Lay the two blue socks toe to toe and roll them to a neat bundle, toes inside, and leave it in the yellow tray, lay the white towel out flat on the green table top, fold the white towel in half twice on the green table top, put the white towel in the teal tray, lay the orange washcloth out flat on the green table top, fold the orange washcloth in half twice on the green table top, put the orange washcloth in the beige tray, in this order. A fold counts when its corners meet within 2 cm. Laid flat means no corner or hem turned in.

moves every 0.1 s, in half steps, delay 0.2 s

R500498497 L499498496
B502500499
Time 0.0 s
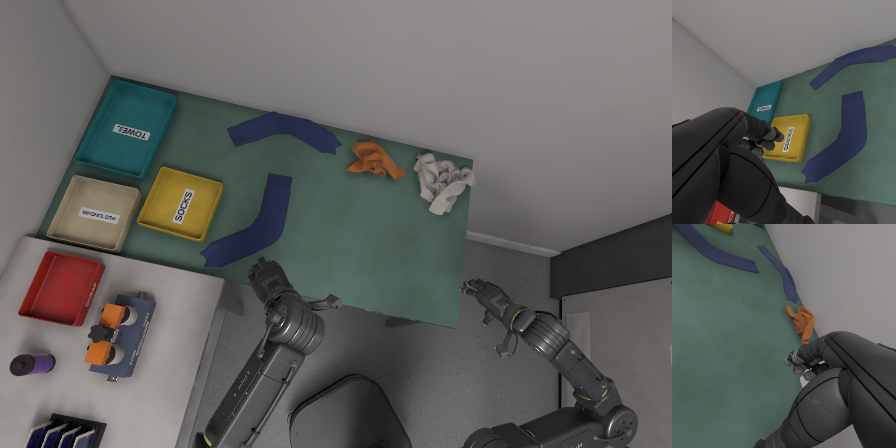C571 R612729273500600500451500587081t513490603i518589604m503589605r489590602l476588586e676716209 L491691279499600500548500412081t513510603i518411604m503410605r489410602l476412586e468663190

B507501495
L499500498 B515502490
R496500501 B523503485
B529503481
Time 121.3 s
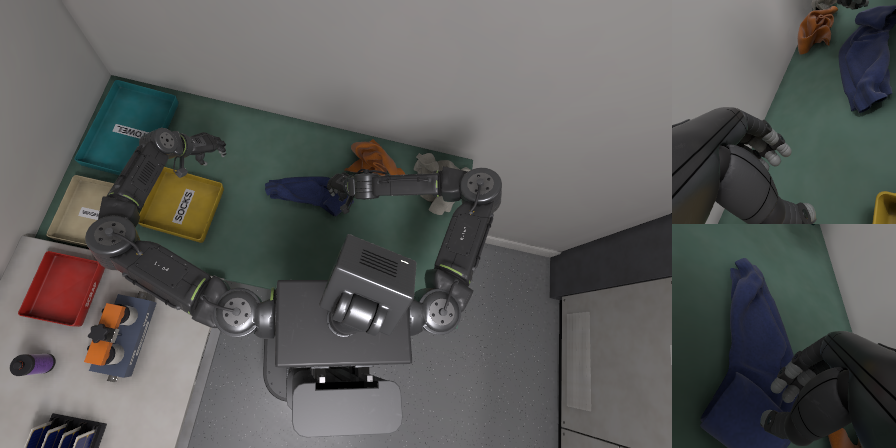C571 R531779363507600494429509570017t513524604i518554605m503554605r490554602l477556592e609698336 L435765384508600505417509445045t513490604i518432605m503432605r490432602l477430592e403705300

R525498474525498526500
R515500484
hold
hold
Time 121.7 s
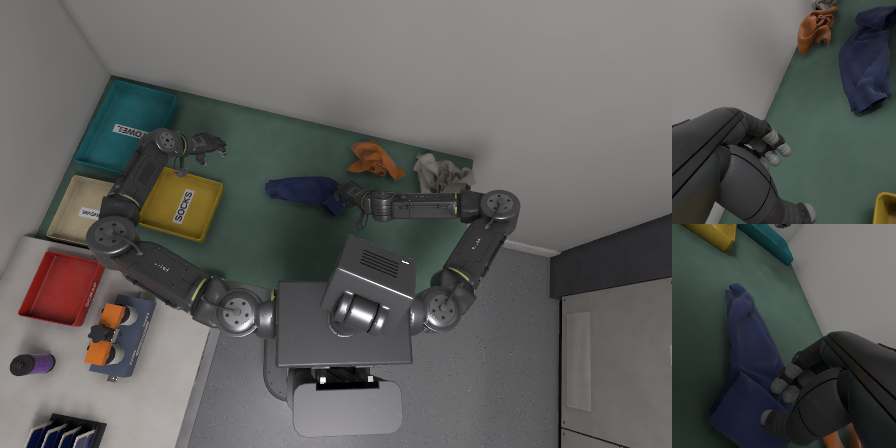C571 R535779358489599510428485568017t513524604i518554605m503554605r490554602l477556592e624709326 L435765384508600505417509445045t513490604i518432605m503432605r490432602l477430592e403705300

hold
hold
R501502504499502498500t500497500i500503500m500503500r500504500l500503500
R499506511499504498500t500492500i500509500m500509500r500509500l500509500
R497512515497506497500t500486500i500514500m500514500r500511500l500512500
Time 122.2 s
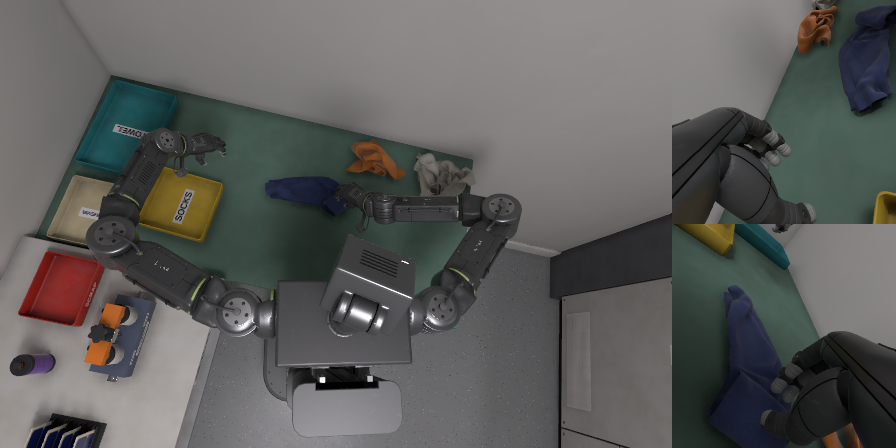C571 R535779358488599512428483568017t513524604i518554605m503554605r490554602l477556592e626711325 L435765384508600505417509445045t513490604i518432605m503432605r490432602l477430592e403705300

R497516515496508495500t500483500i500517500m500517500r500513501l500516500
R498518513496508495500t500482500i500518500m500517500r500516501l500516498
R498520510496508495500t500487500m500513500r500515500l500511497
R498522507495508497500m500507500
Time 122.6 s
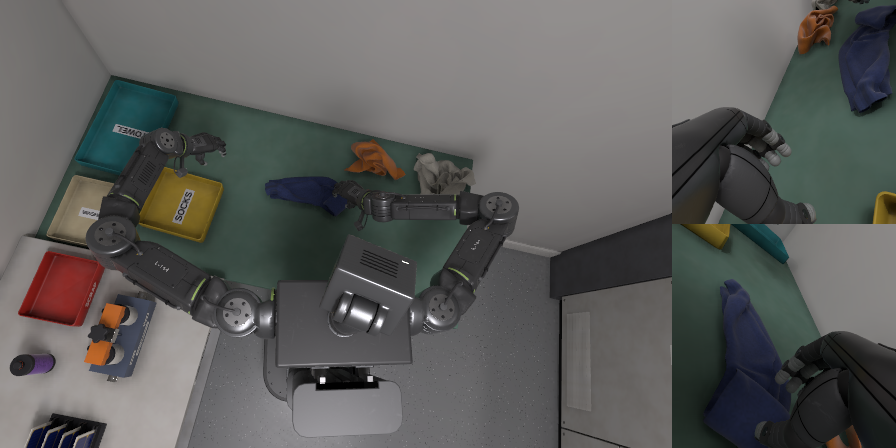C571 R535781360490599511430485570043t513512604i518567606m503568605r490566602l477570592e624711326 L435765384508600505417509445045t513490604i518432605m503432605r490432602l477430592e403705300

R498524504l500503499e482506513
R500526503497504497500t500499500
R501528502
R500530500
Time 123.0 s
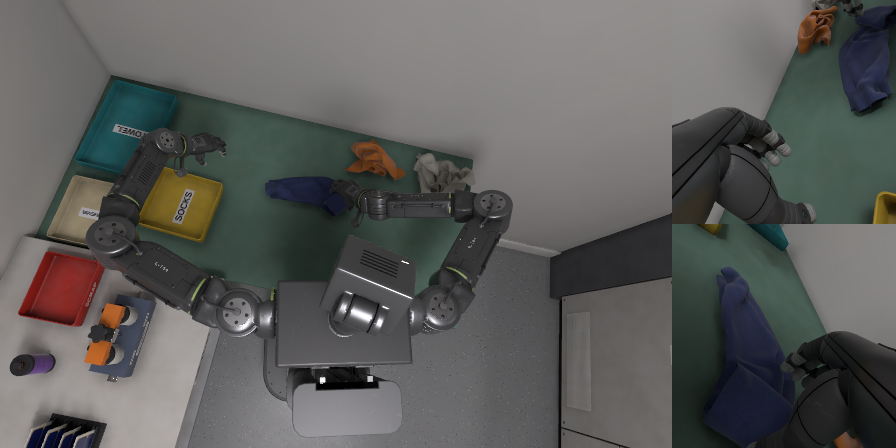C571 R534784362492599508433489573068t513499604i518580606m503580605r490580602l477578590e622713328 L435765384508600505417509445045t513490604i518432605m503432605r490432602l477430592e403705300

R502534499
R502538499
R502538499
R502528499
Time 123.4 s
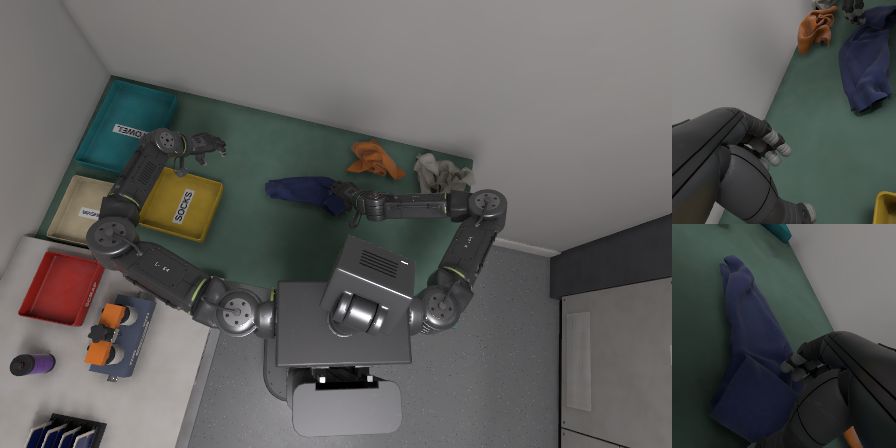C571 R534789362493599508433490574069t513499604i518580606m503580605r490580602l477581589e620715329 L435765384508600505417509445045t513490604i518432605m503432605r490432602l477430592e403706300

hold
hold
hold
R500500497
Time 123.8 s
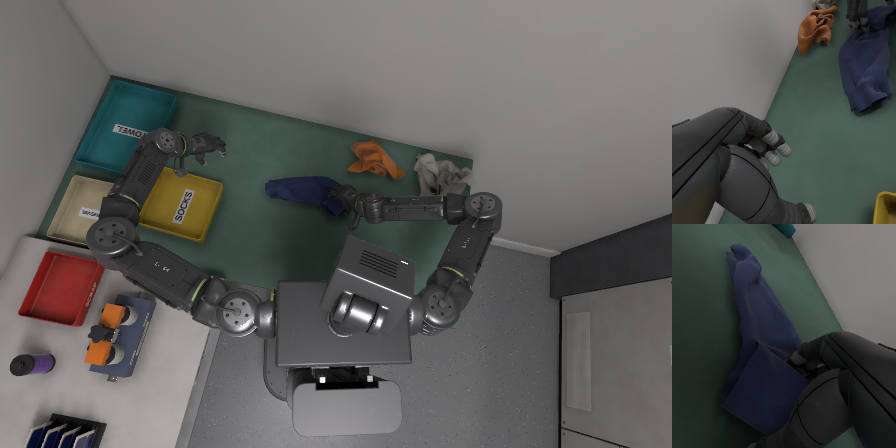C571 R534794362493599508433490574069t513499604i518580606m503580605r490580602l477581589e619719329 L435765384508600505417509445045t513490604i518432605m503432605r490432602l477430592e403706300

hold
Rt500503500i500498500m500498500r500498500l500498501
R505498496503500503500t500509500i500492500m500492500r500492500l500493502
R508498491507500508500t500512500i500489500m500488500r500489500l500489502
R511498488511500509500t500512500i500489500m500488500r500489500l500490501
R514500485511500509500t500511500i500489500m500488500r500488500l500489500
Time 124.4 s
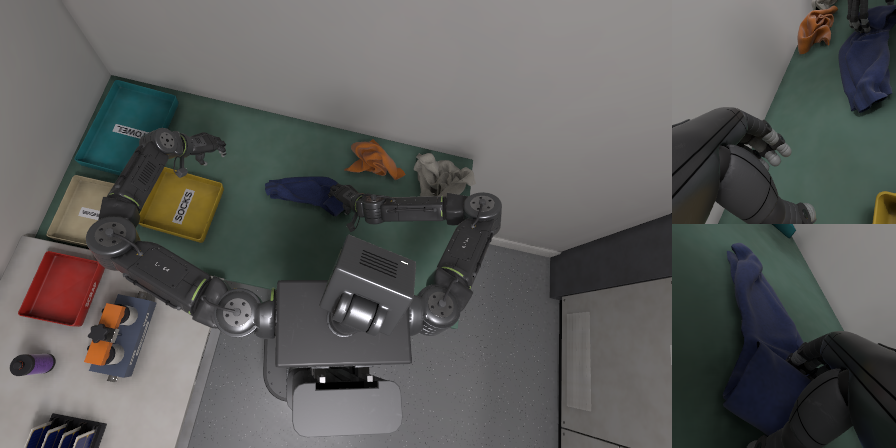C571 R534795362493599508433489574063t513502605i518577606m503577605r490578602l477578590e620719329 L435765384508600505417509445045t513490604i518432605m503432605r490432602l477430592e403706300

R514500485511500509500t500511500i500488500m500488500r500488500l500487500
R512500487511500509500t500510500i500488500m500488500r500488500l500488500
Rt500509500i500494500m500494500r500494500l500495500
R505500493t500503500i500495500m500496500r500495500l500497500
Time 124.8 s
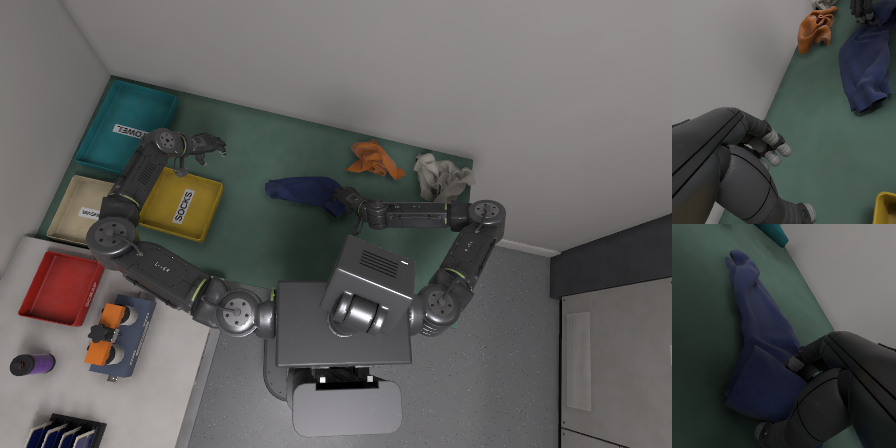C571 R536794361488598513434482573033t513516605i518562606m503562606r490562602l477563592e624723325 L435765384508600505417509445045t513490604i518432605m503432605r490432602l477430592e403706300

Rt500501500i500498500l500498500
Rt500505499i500495499m500497499r500492500l500493500
Rt501511497i500492498m500495499l500493500
Rt501514496i499491497m500495498r500494500l500494500
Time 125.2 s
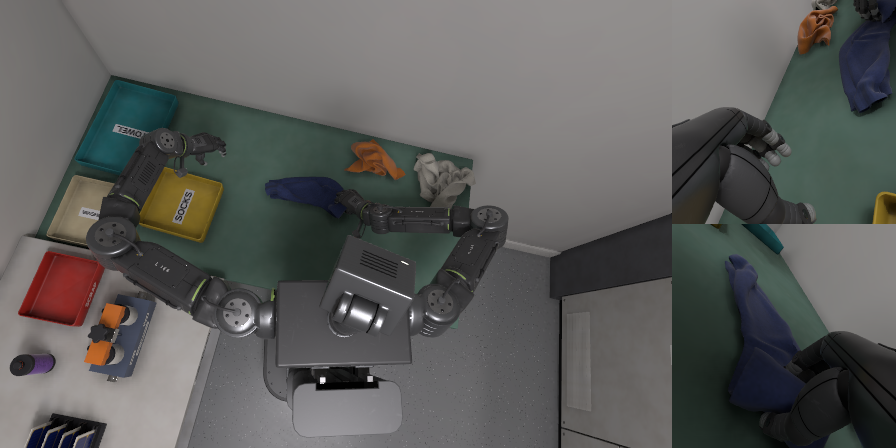C571 R536795360486598516434478572019t513523605i518555606m503554606r490554603l477556592e626725322 L435765384508600505417509445045t513490604i518432605m503432605r490432602l477430592e403706300

Rt500508498i499495499
Rt500503500m500498500r500497499l500498500
Rt500501500i500498500l500498500
Rt499500500r500497500l500498500
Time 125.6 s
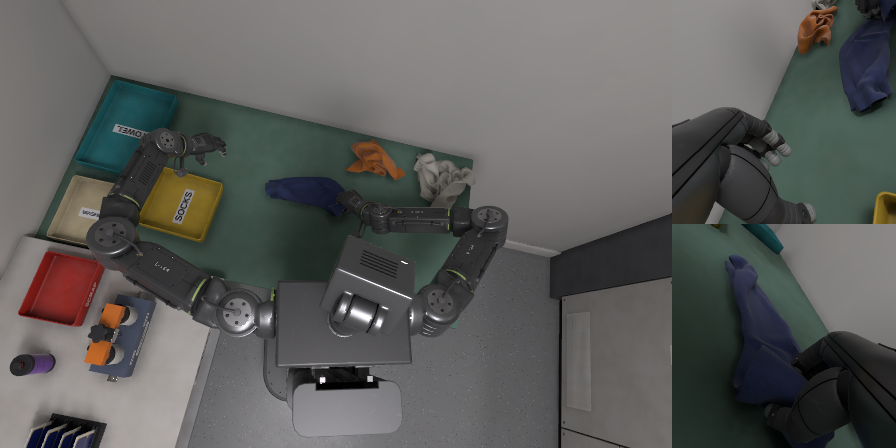C571 R536795360486598516434478572008t513529604i517550605m503550605r489547602l477548592e626725322 L435765384508600505417509445045t513490604i518432605m503432605r490432602l477430592e403706300

Rl500498500
Rt499500500r500498500
Ri500499500
R500498500497500497500t500504499i500497499m500498499
R498494501488498489500t501509497i500494498m500497499l500499500
R497488503479498481500t501514496i500492498m500496499
R495486504474496475500i500493498e451422553
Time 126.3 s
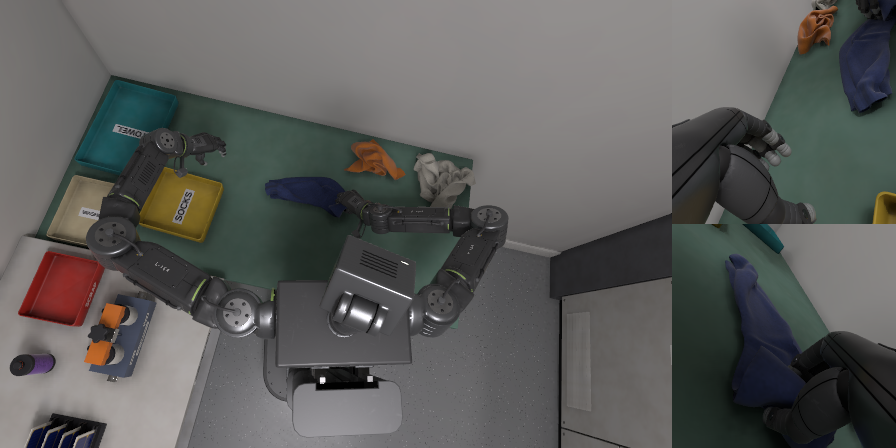C571 R536795360486598516434479572008t513528604i517549605m503549605r489545603l477546592e626725322 L435765384508600505417509445045t513490604i518432605m503432605r490432602l477430592e403706300

R494484505471496472500t501512496i500493498r500499500
R494484505470496471500t501512496i499491497m501496499r500497500l500499500
R495484507468496469500t501513496
R494484508468496469500l500499500
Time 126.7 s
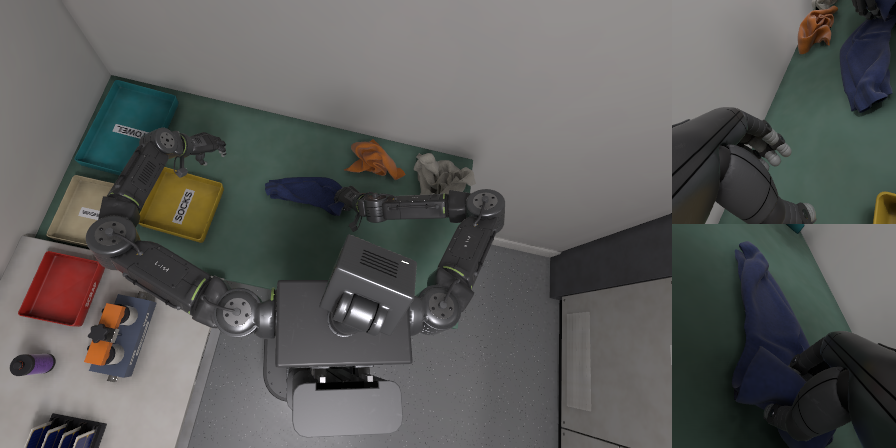C571 R536793360499600501431498573005t513530604i518548605m503548605r489545603l477545592e619715329 L435765384508600505417509445045t513490604i518432605m503432605r490432602l477430592e403705300

R492486509471494469500t501514495m500496498l500499500e429446534
R489486509471494469500l500499500e430466529
R487488509470492468500t501513496r500498499
R482488510470490468500t501512496m500496499
